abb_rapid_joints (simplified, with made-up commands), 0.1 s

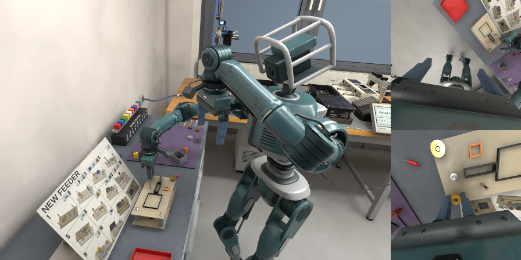R joints 59 39 -63 88 -113 94 -107, 502 -222 93, -1 1 -100, 51 86 0, 23. L joints 118 27 -76 89 -63 116 -109, 403 105 476, 0 0 -100, 0 -100 0, 110. Torso joints 454. Base. Camera 721 656 824, -39 -79 -48, -91 41 5
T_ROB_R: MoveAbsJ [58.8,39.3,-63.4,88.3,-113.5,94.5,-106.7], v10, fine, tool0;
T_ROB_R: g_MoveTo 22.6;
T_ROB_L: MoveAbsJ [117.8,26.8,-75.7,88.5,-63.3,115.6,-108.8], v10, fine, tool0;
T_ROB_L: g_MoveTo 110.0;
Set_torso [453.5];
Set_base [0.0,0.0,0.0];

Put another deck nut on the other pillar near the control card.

T_ROB_R: MoveAbsJ [58.6,39.1,-63.6,88.0,-113.7,94.1,-106.8], v20, fine, tool0;
T_ROB_R: g_MoveTo 0.0;
Set_base [0.0,0.1,0.0];
